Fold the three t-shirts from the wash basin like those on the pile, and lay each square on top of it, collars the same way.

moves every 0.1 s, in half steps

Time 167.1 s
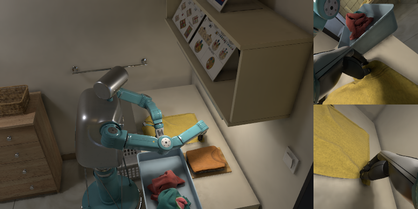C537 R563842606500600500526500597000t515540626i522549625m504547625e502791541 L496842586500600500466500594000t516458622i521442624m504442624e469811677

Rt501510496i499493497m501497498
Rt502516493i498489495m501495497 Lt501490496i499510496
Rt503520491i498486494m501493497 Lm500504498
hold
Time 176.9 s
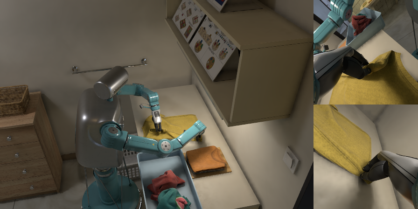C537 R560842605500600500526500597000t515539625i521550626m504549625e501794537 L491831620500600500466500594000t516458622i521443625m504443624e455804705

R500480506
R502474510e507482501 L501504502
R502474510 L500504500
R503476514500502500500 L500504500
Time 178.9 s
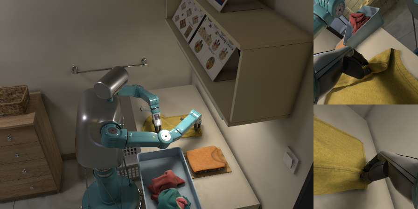C537 R560836625500600500542500591000t515539625i521550625m504549625e501789551 L491837619500600500466500594000t516458622i521443625m504443624e453807704

R499516513 L500506500
R499512509
hold
R500500500
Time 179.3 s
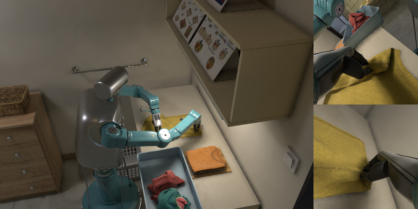C537 R559839627500600500542500591000t515539625i521550625m504549625e501790554 L491837619500600500466500594000t516458622i521443625m504443624e453808704

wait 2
R500500500
hold
L499500498500494500500
R500500500498500501500 L500500496500486500500
L500500494500484500500
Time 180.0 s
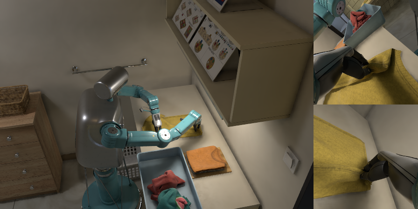C537 R559839627500600500542500591000t515539625i521550625m504549625e501790554 L491837619500600500461500592000t516458622i521443625m504443624e453808704

L500500496500484500500
L500502496500484500500
L502502495500482500500
L500502496500482500500
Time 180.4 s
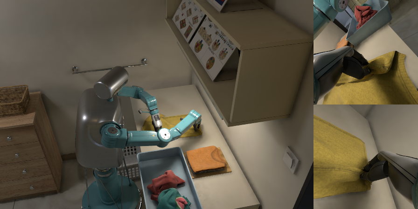C537 R559838627500600499542501591000t515539625i521550625m504549625e501789554 L491838618500600500451500587000t516458622i521443625m504443624e453810703

L500500496499484498500
hold
hold
hold
R501500502t502521492i498487495m501495498 L501500502t501490497m500504499
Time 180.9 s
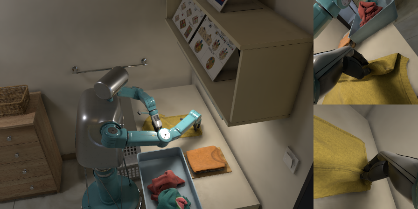C537 R559838627500600499542501591000t515539625i521550625m504549625e501789554 L491838617501600500444501583000t516458622i521443625m504443624e453811702

R503498503t501515495i499492497m500498499 Lt501492497i500509497m500503499
R504498505t501501498i500504500m500506500 L500498504t501496498i500506498m500502499
R502498506t501502499i501502500m500503500 Lt500503501i500501500m500498500
R503498507t501497499i500511501m500509500 L498498505t499510502i500494501m500494501
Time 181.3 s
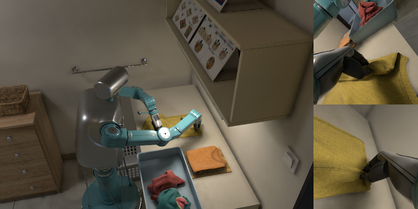C537 R560838627500600499542501591000t514538625i521551626m504552625e500789556 L491837618501600500445501583001t516459622i521443625m504443624e452810703

R502496510t501501499i500508499m500503500 L499498507501500502500i500495501m500495501
R501496508t501495499i500513497m500507500 L497496510t499512502i500492501m500493501
R500496506t500499500i500502499m500501500e501490504 L497496510t500504500i500498500m500498500
R500498506t500494500i500505500m500506500 L497496510t500506500i500495500m500495500
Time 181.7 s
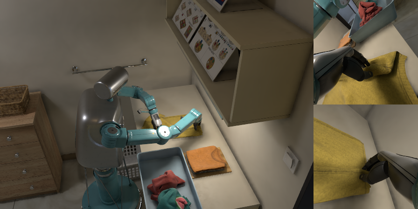C537 R560838629500600499542501591008t515536624i521560624m504558625e500787558 L491837619500600500445500583018t515470625i521436626m504436625e452810704

R500498506t500495500i500502501 L498496512t500501500i500499500m500499500
R499494509t500495500m500505500e500488506 L499494513t500504500i500496500m500497500
R499490509 L498492516t500502500i500498500
R501488508t500498500i500502500m500502500 L499490518t500503500i500497500m500497500
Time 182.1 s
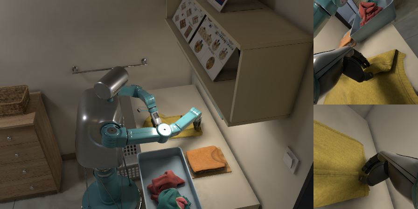C537 R560837631500600499542501591018t515531624i521563625m504563625e500785559 L490836622500600500445500583025t515473624i521433626m504433625e450808706

R499488507t500498500m500502500e500486504 L496488517m500498500
R498484505 L499484518
R494480500t500497500i500503500m500502500 L500480522500498500500t501502500i500498500m500498500
R489472494m500502500 L505472528500494500500
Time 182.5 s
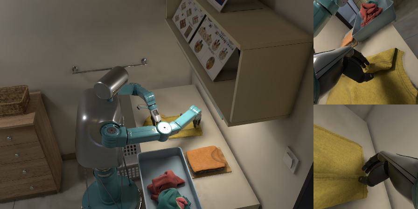C537 R560833632500600499542501591022t515528624i521565625m504566625e501782559 L490832626500600500444500583029t515475624i521431626m504431625e449806710

R483462485t500497500i500503500m500503500e515484451 L508466536500490500500
R475454482502500499500 L511460539502488499500t500501500m500499500
R470452480t500497500i500503500m500503500 L512456540503486501500t500502500i500499500m500499500
R471450477t500497500 L511454539501486502500
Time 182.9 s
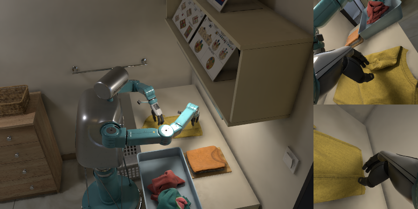C537 R555824629501600500542500591028t515525624i521569625m504569625e504779548 L492824634500600501437500578033t515477624i521430626m504429625e447800714

R473450476t500497500i500503500m500503500 L511452539500486500500i500498500m500498500
R474448478t500497500i500503500m500503500 L510454541500486500500m500499500
R476452477 L509456539501488502500
R485470484 L506472526501492502500
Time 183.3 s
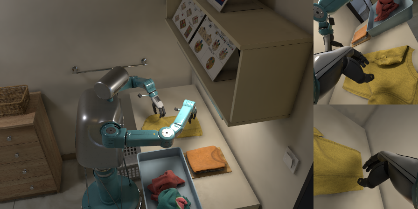C537 R549814624501600500542500591035t515522624i521572625m504572625e505775540 L494814643500600500430499572035t515478624i521428626m504428625e445794718

hold
hold
hold
R500500500500502500500
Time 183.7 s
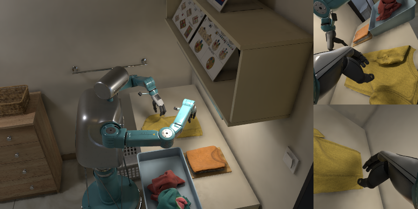C537 R549812623500600500542500591036t515522624i521573625m504572625e505775539 L494813644499600501429499571035t515478624i521428626m504428625e445793718

hold
R500500500500500500500
R482502499500502500500e501494487 L505500513
R453506495500510500500 L513498533e476486516
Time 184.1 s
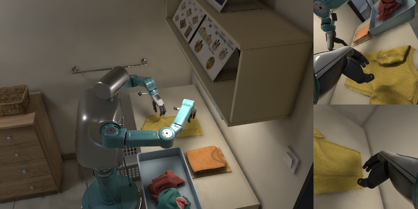C537 R549812623500600500543500590036t515522624i521573625m504572625e505774538 L495813644499600501429499571035t515478624i521428626m504428625e444793719

R432506493500514500500 L522496549t500501500m500499500
R422506495500516500500 L526496554
R423508492501516502500 L526500554
R425508491501516502500 L526500554499500498500
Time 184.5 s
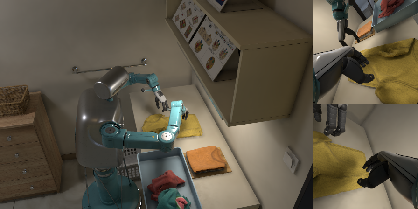C537 R534814622501600500552499586036t515522624i521573625m504572625e505774530 L499812654499600501429499571036t515479624i521428626m504427625e439790722

R423508492501516502500 L524498553i500499500
R422506493498516501500 L524496553
R423506492498516501500 L525496550
R429508494500516500500e501498504 L528496549500500500500
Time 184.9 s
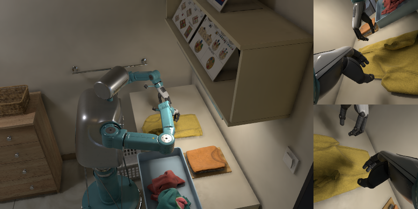C537 R519815620501600500561499579036t515522624i521573625m504573625e504775527 L504812665500600500429500571037t515479624i521427626m504427625e435788724

R435514494501516502500 L532498543
R445520496499516503500 L539502534500502500500
R450528499499516503500i500499500m500499500 L545502525500504500500
R455532501500516500500 L549504521500504500500
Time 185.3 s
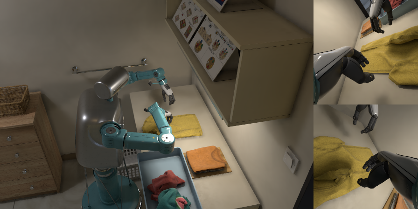C537 R506818619500600500570500571036t515522624i521573625m504572625e505777530 L512812673500600500430500571037t515479624i521427626m504427625e438789723

R458532502500514500500t501502500i500500501m501500500 L551506520502504499500
R459532506500514500500t501506500i500498500m500499500 L553506520502504499500
R461534505498516501500t500501500i500499500 L551506518
R463534504498516501500t500499500 L549506519500502500500
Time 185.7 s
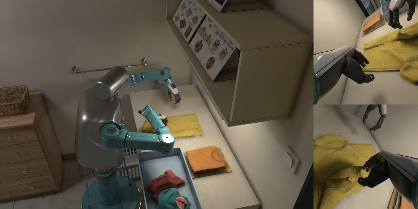C537 R496826620500600500579500562031t515525624i521571625m504571625e504782536 L524813678499600500432500574037t515479624i521427626m504427625e447790718

R470532501500512500500e497518525 L544508517502504499500
R483532500 L538508513
R494532500 L534508510501502497500
R498532501 L532508509499502498500
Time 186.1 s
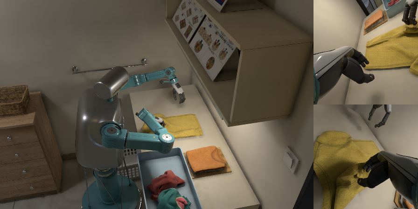C537 R492833620500600500582499557033t515523624i521571625m504571625e504786539 L532815681500600500434500575037t515479624i521427626m504427625e453790714

R498534501 L531508507500504500500
R501532502 L530508505500504500500
R500524500 L526506505
R500512500
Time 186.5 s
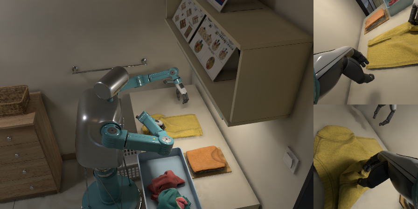C537 R491839620500600500582500557033t515523624i521571625m504571625e503790539 L538816682500600500436500577037t515479624i521427626m504427625e458789711

hold
hold
hold
R500498500t500502500i500498500m500498500
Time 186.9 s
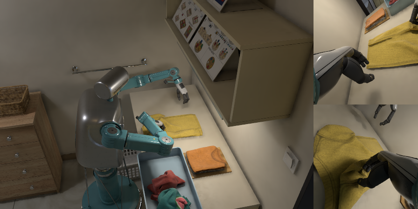C537 R491840620500600500582500557033t515523624i521571625m504571625e503790539 L538816682500600500436500577037t515479624i521427626m504427625e458789710

R501496497t500503500m500499500
Rt501510498i500494499m500497499
Rt501516496i500490497m500495498
Rt500500501i500499500m500499500
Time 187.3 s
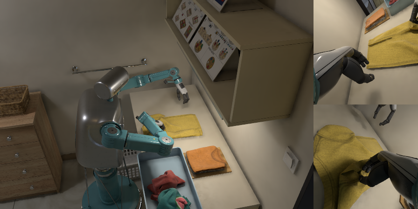C537 R492839620500600500582500557016t516534622i521563624m504567624e503790539 L538816682500600500436500577037t515479624i521427626m504427625e458789710

Rt500496501i500502501m500501501
Rt500500501i500499501m500500501
Rt501512496i500491498m500495499
Rt501516495i499489497m500494498
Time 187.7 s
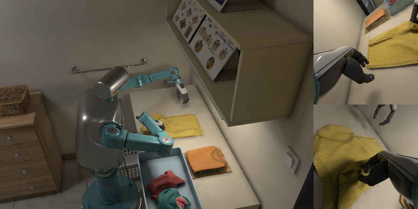C537 R492839620500600500582500557011t516536622i521560624m504565624e503790539 L538816682500600500436500577037t515479624i521427626m504427625e458789710

Rt499497502i500501501m500497501
Rt499495502i500503501m500501501
Rt500501500i500499500m500499500
Rt501510497i500493498m500497499
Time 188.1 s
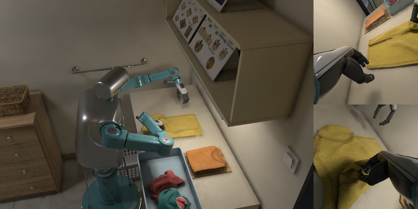C537 R492839620500600500582500557009t516537622i521559624m504563624e503790539 L538816682500600500436500577037t515479624i521427626m504427625e458789710

hold
Rt501508497i500494498m500497499
Rt501507498m500497499
Ri499494498
Rt501507498m500498500
Rt501508497i500493498m500498500
Ri500492498
Rt501508497m500498500
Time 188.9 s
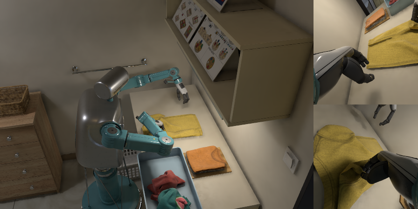C537 R492839620500600500582500557000t516543621i521556624m504557623e503790539 L538816682500600500436500577037t515479624i521427626m504427625e458789710

Rt501509497i499491497
hold
Rt501510497m500498500
Ri500490497
hold
Rt501510496m500498499
Rt501511496i499489496m500497499
hold
R501492497
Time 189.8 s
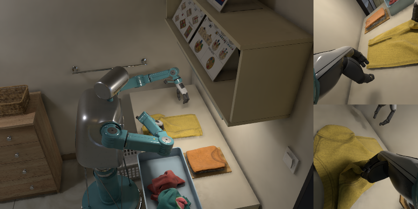C537 R492839620500600500582500557000t516544622i521556625m504555624e503790539 L538816682500600500436500577037t515479624i521427626m504427625e458789710

R500478494t501512495
R499470492i499488496
R500468489e506476493
R499470487
